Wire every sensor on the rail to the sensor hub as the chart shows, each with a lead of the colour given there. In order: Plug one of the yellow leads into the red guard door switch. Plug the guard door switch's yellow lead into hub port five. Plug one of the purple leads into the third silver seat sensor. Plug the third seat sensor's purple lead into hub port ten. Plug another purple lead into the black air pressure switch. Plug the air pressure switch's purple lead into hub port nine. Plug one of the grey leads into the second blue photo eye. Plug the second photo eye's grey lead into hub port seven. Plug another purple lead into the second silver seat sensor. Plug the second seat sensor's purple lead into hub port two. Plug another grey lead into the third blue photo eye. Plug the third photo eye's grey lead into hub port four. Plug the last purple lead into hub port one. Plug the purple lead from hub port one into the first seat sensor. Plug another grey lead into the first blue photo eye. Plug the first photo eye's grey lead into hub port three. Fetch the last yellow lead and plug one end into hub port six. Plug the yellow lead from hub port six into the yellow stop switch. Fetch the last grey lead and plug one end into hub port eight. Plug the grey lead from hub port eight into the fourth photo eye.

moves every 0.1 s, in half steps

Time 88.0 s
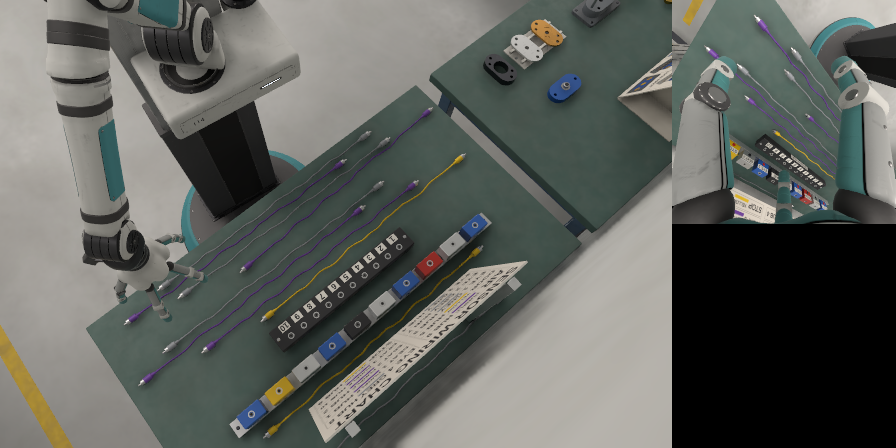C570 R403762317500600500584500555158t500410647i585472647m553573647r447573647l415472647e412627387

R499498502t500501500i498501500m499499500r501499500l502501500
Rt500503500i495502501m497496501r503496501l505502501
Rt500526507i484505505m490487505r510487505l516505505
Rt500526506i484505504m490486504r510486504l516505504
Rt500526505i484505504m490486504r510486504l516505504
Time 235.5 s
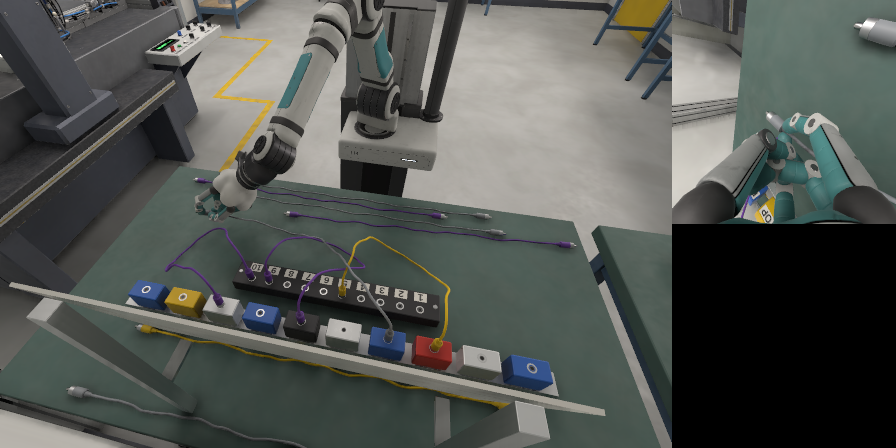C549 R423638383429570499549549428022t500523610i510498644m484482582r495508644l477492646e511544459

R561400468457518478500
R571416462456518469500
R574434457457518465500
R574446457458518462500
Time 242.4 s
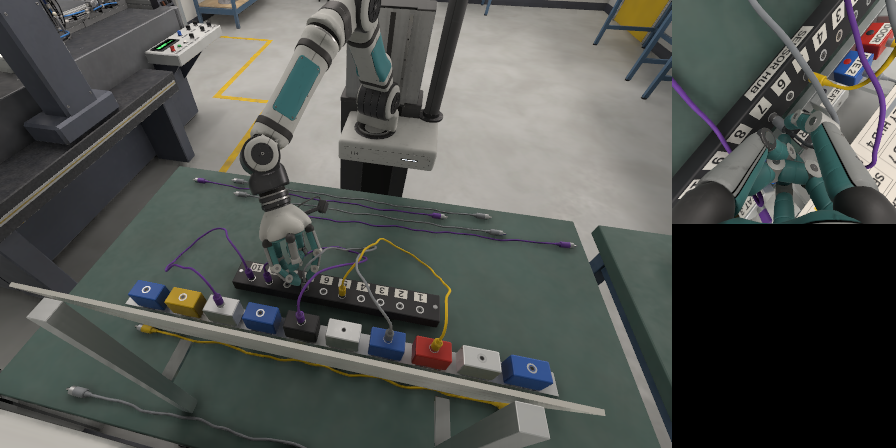C549 R480638337531575441467451420025t500523610i514496647m484482581r492512646l477492646e508548454

R474454566506492517500
R474444574516484530500
R485448572523480538500
R494462564529476543500
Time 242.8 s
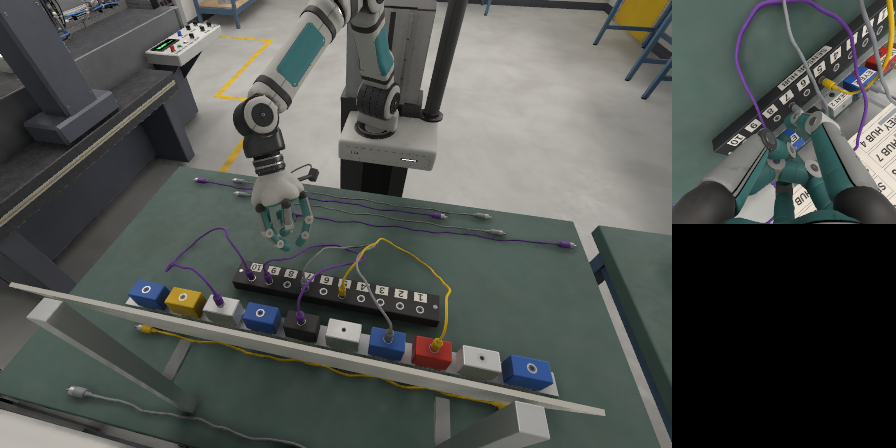C549 R475628352520585452484454413025t500523610i514496647m484482582r492512646l477492646e514542464

R502476557531476544500
R507484553533476543500
R513488551533478543500
R515492550531478544500
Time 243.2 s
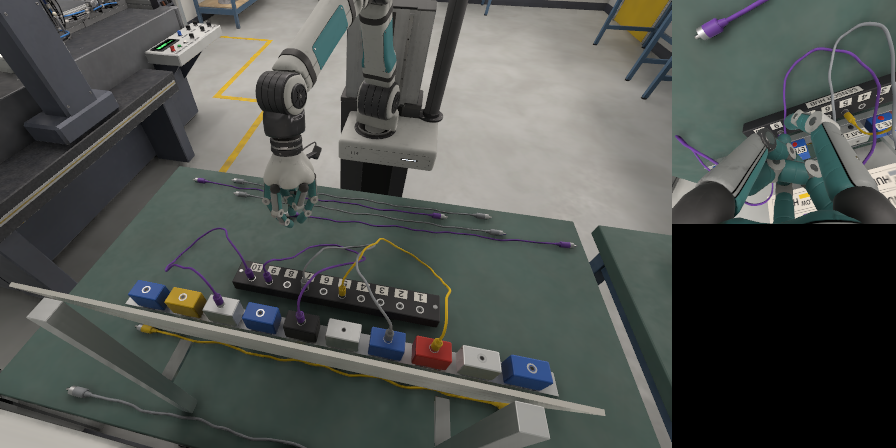C549 R476625365497597475512475404025t500523610i514496647m484482581r492512646l477492646e520539469

R514498548531478542500
R513504544533478541500
R514512542533478543500
R514520542533476543500
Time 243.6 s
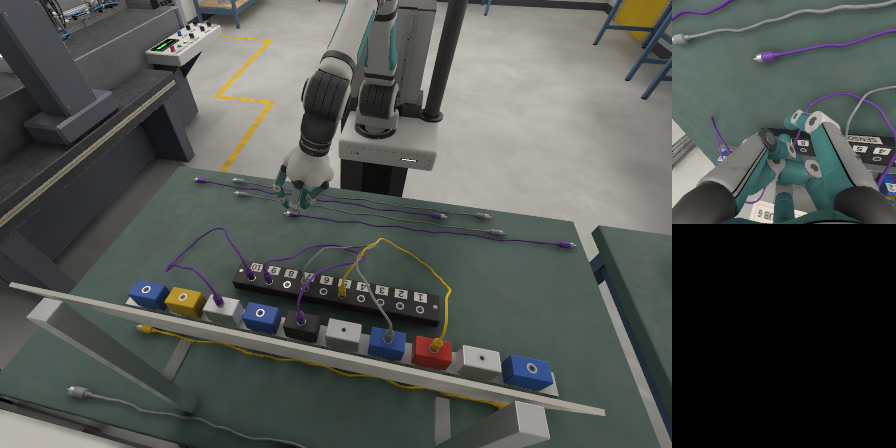C549 R478626375469595495532505405025t500523609i514496647m484482582r492512646l477492646e526538472

R513526540533476541500
R512530538532476539500
R513536536532476539500
R511542534531476535500
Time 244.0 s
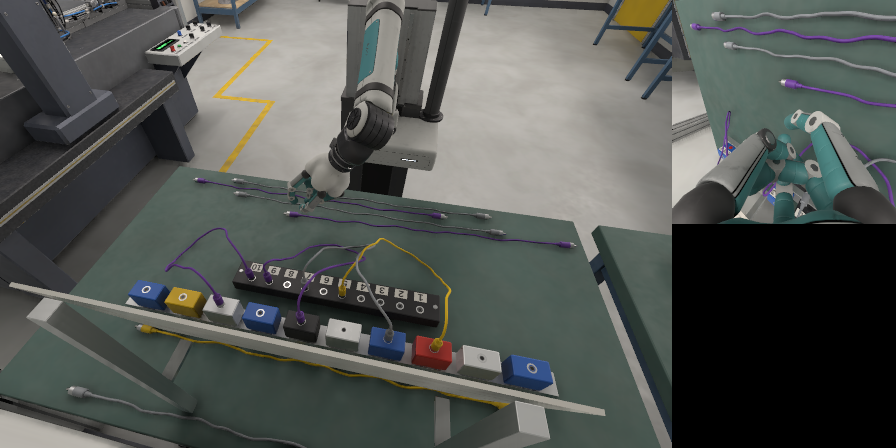C549 R480632384442581508542538418025t500523610i514496647m484482581r492512646l477492646e529538470

R509542531528478530500
R507538529524482523500
R505534524514488514500
R503526520507494506500
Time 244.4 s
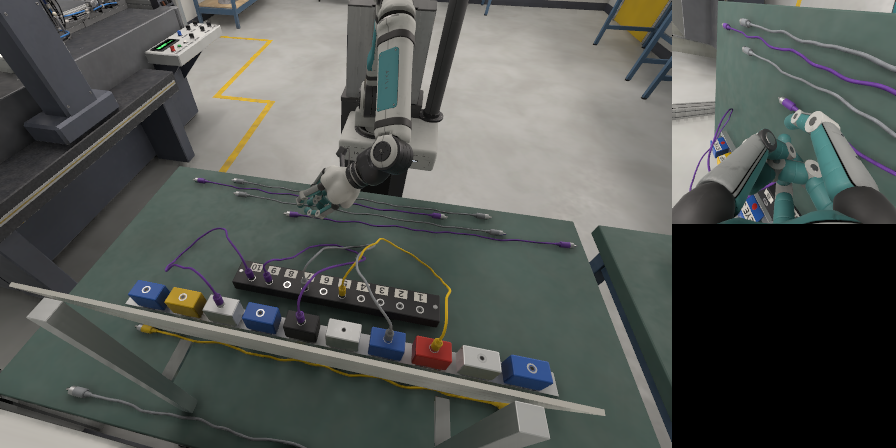C549 R482641389427567512544559432025t500523609i514496647m484482582r492512646l477492646e531539465

R501514513
hold
R499500503
hold
hold
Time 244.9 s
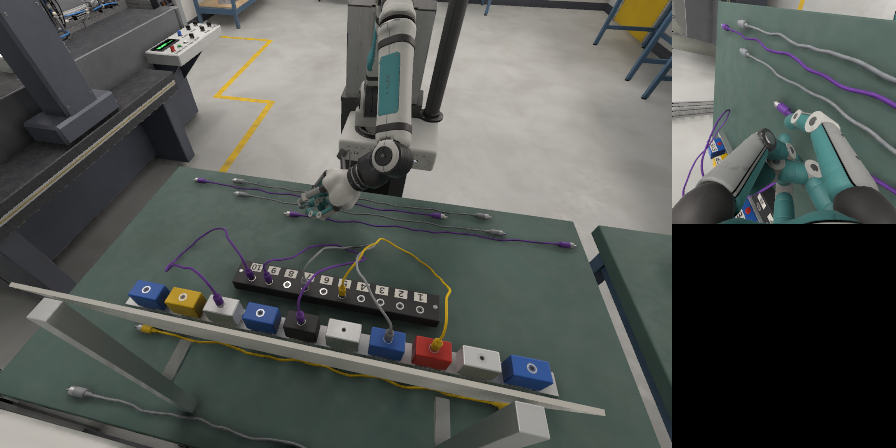C549 R482643391427567512544560433025t500523610i514496647m484482581r492512646l477492646e531540465

R483506506
R469516509
R467528510
R475536507500496500500
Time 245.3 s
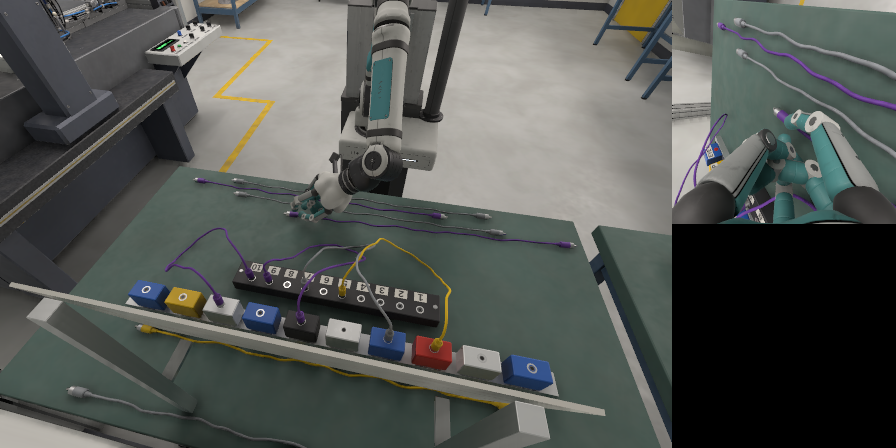C549 R477646392427567512544560433025t500523609i514496647m484482582r492512646l477492646e530540463

R485532506
R495524504
hold
R501504502
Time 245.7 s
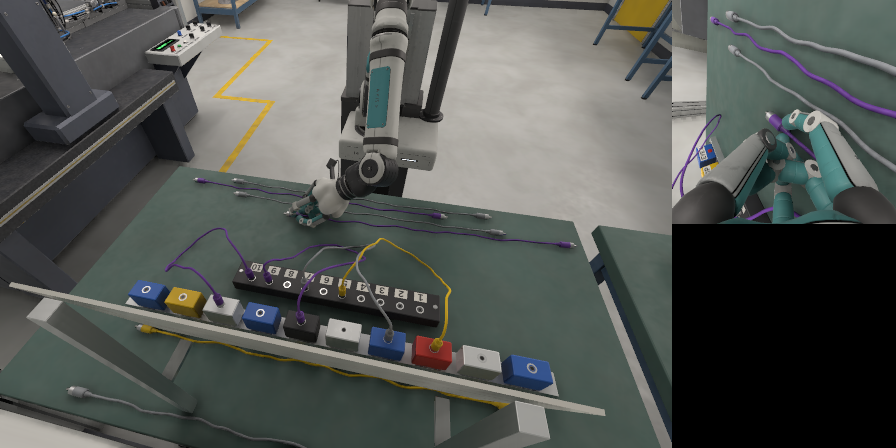C549 R475652392426567511545560434024t500523610i512494646m484482581r491509646l477492646e529541460

Ri503503501r501504502
Ri505505502r502506503
Ri494508498r508496498
Ri488508491r512491491
Ri489507492r510492492
Ri494505495r508496494
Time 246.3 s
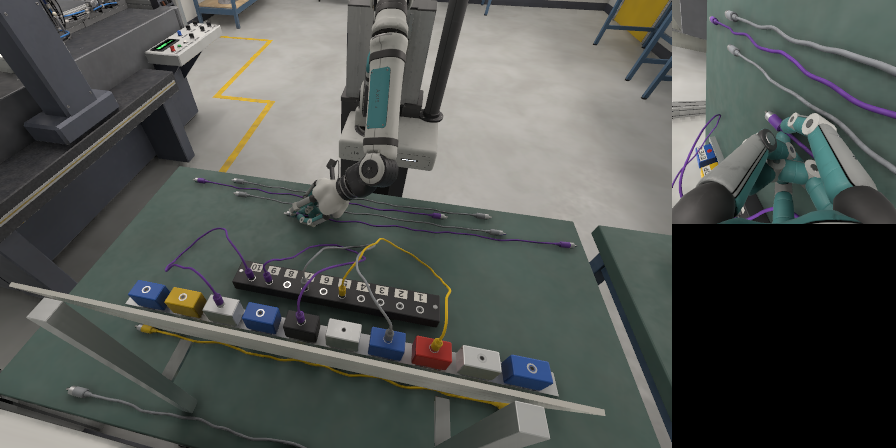C549 R475652392426567511545560434021t500523609i508496644m484482582r494506644l477492646e529541460

hold
Ri495506496
hold
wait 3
R500474496495502498500
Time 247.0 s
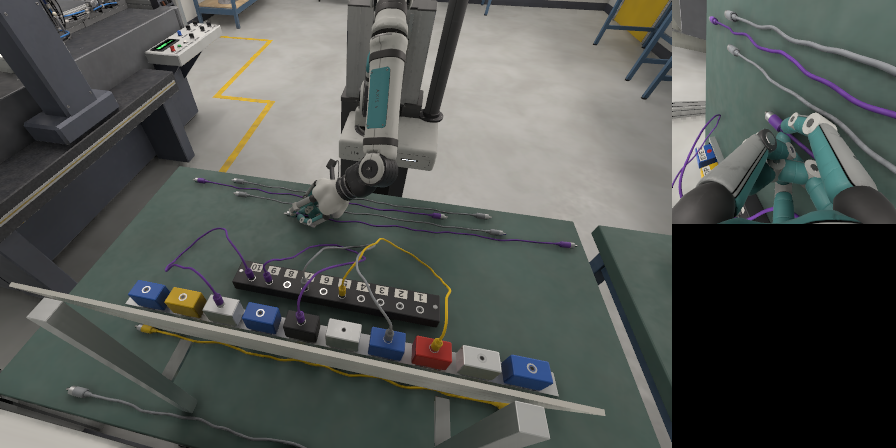C549 R475652392426567511545560434021t500523609i509497644m484482582r494507644l477492646e529541460

R502446489485506495500
R505422479469510492500
R509414467457514488500
R512418453452518486500
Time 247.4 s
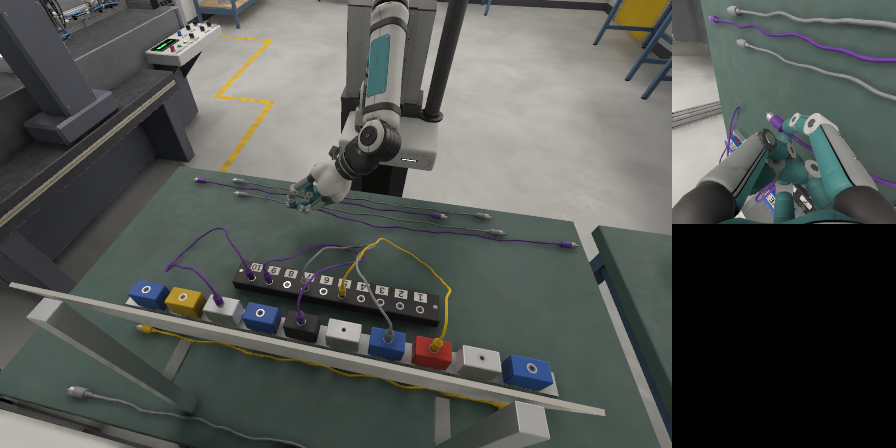C549 R477635385432573499542538417022t500523610i509498644m484482582r495508644l477492646e530537472

R514430441451522482500
R518444433453522477500
R518454429454522475500
R517460427456524474500
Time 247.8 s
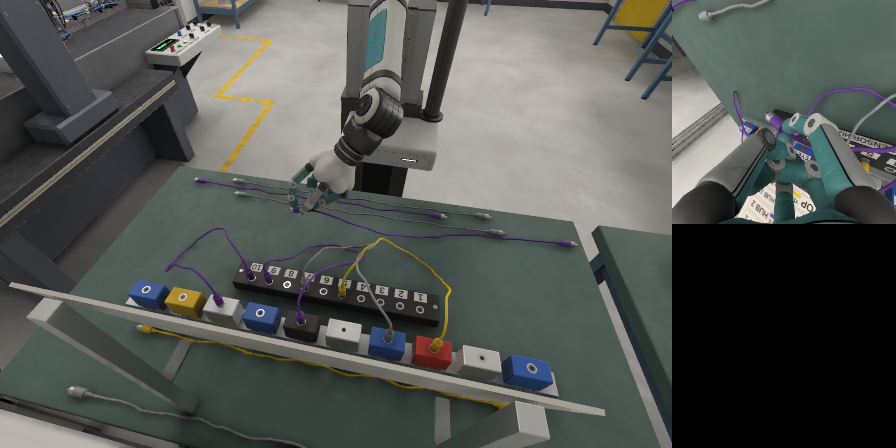C549 R482624370443581483529499404022t500523610i509498644m484482581r495508644l477492646e530537475

R520466428458524473500
R520468428457524471500
R520468428458524469500
R520468428460524468500
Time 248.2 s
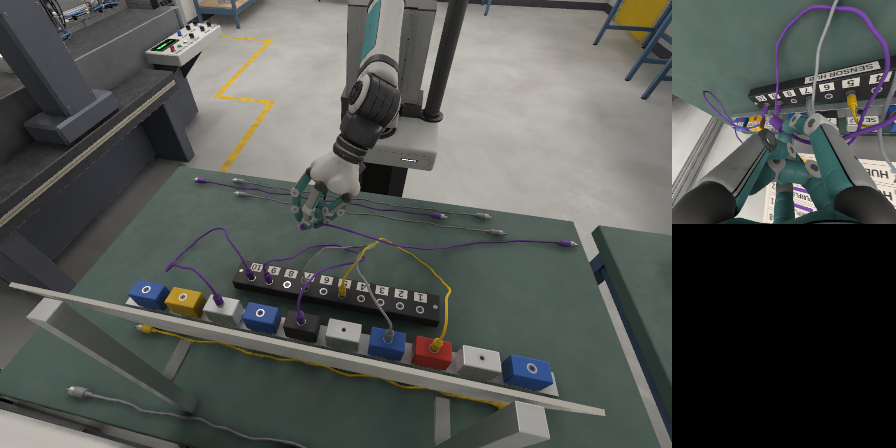C549 R487617353457584466506466406022t500523610i509498644m484482582r495508644l477492646e529537471

R519470426460524468500
R519468426461524465500
R521468426463524465500
R524466422463524465500
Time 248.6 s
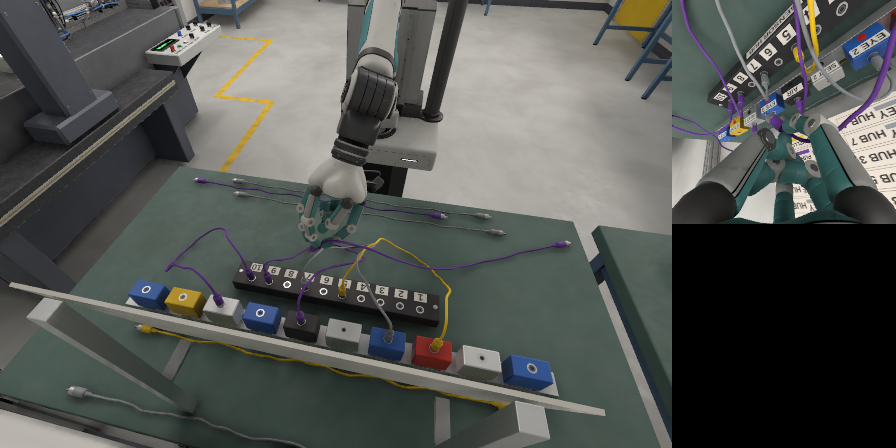C549 R492611337469582452481445419022t500523610i509498644m484482581r495508644l477492646e528539466

R525468418462524463500
R525470409464522462500
R528480404466520461500
R526516411475520462500
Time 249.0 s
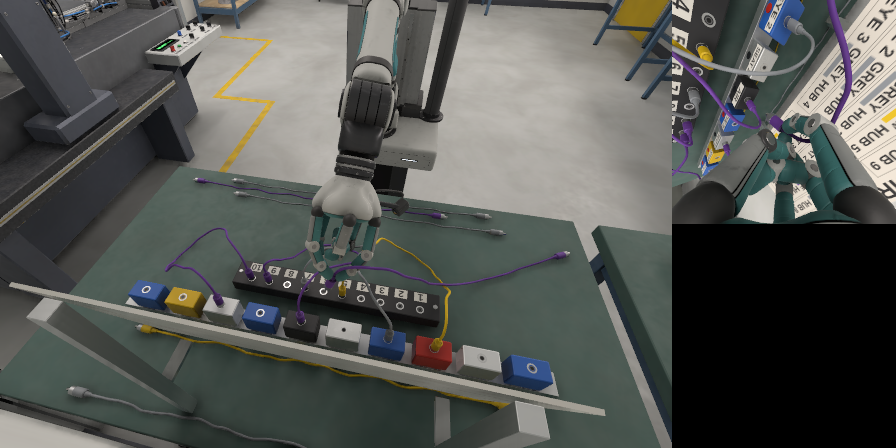C549 R499605314482574435447437443022t500523609i509498644m484482582r495508644l477492646e526543456

R523554425485518467500
R513574455495514474500
R504576483500508483500
R500558500501504491500
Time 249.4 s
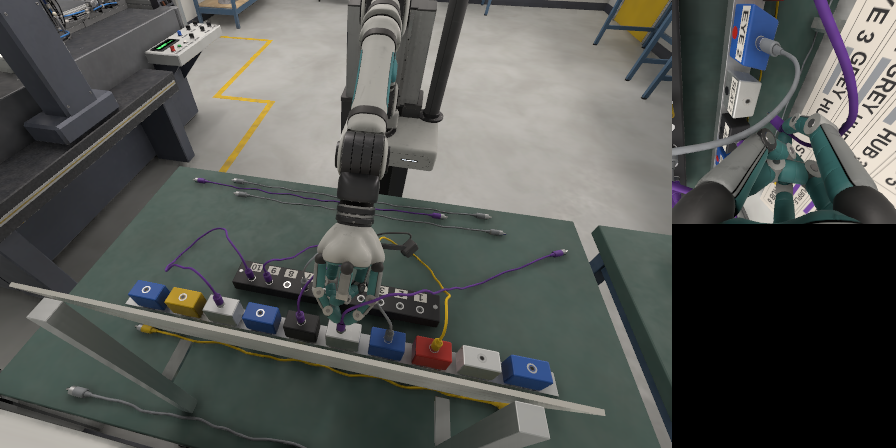C549 R501621305489574434432446450022t500523610i509498644m484482581r495508644l477492646e524550445

R500538504
R500520504
R499508503
hold
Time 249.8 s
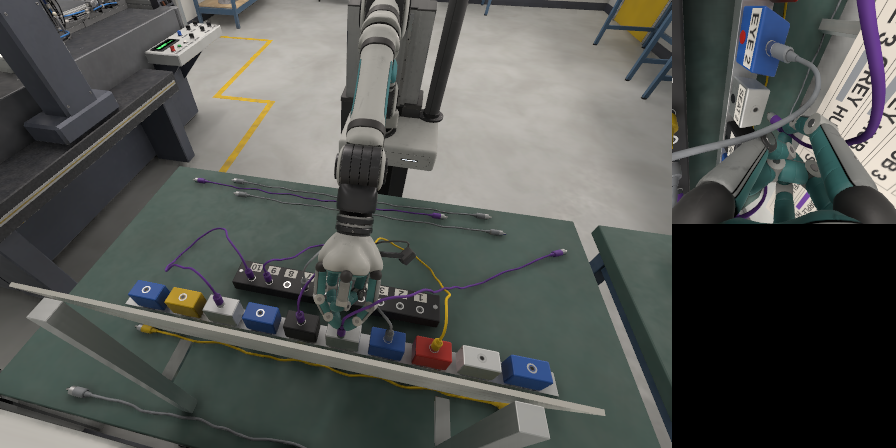C549 R501625305489574434432446451022t500523609i509498644m484482582r495508644l477492646e524551444

hold
hold
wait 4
R500498511501500497500
R500500517502500493500
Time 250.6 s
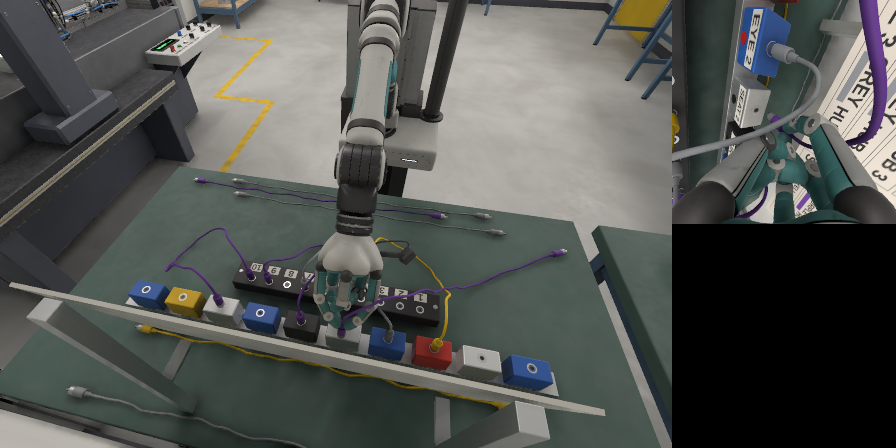C549 R502625306490575435431447450022t500523609i509498644m484482582r495508644l477492646e524550444

R501500519503500490500
R500504517503500492500
R498504511502500495500
hold
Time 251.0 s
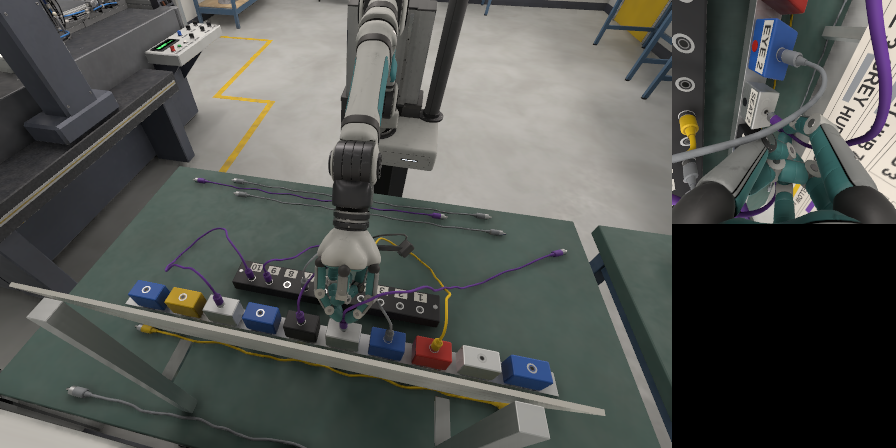C549 R502626309494577436429452449022t500523610i509498644m484482582r495508644l477492646e523549446

R499502503
R499504503
R499508503
R498508505
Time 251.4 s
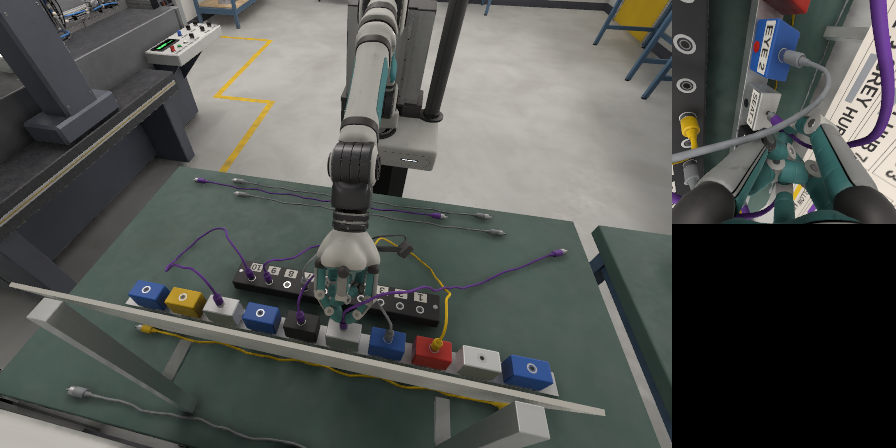C549 R502627309494577436428452449022t500523610i510498644m484482581r495508644l477492646e523550445

R498510505
R500512504
R500516506
R500518506
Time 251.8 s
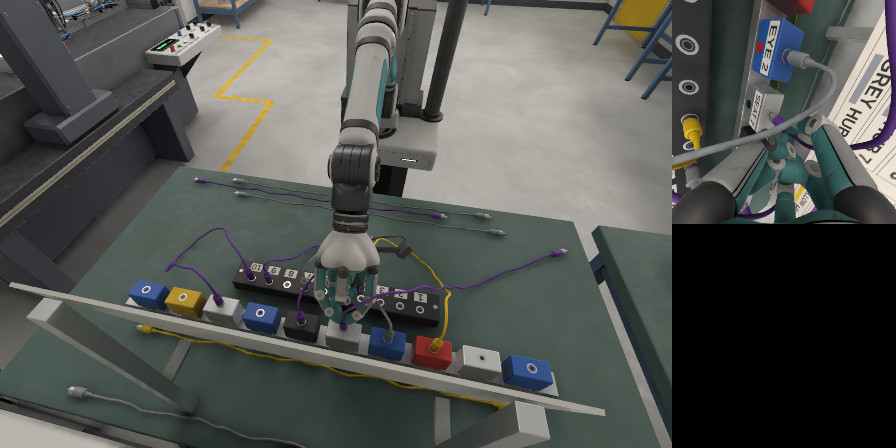C549 R502628310494576436429451450022t500523610i511500644m484482582r497510644l477492646e523549446

R500518504
R500520504
R500522506
R500524506
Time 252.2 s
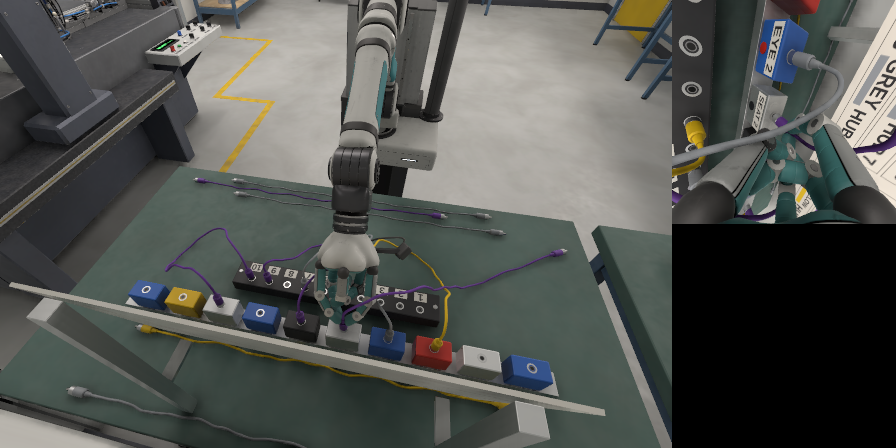C549 R502630310494576435429451450024t500523610i513501645m484482581r499512644l477492646e523549446

R500528506
R500528504
R500522504
Ri489499495r502489495
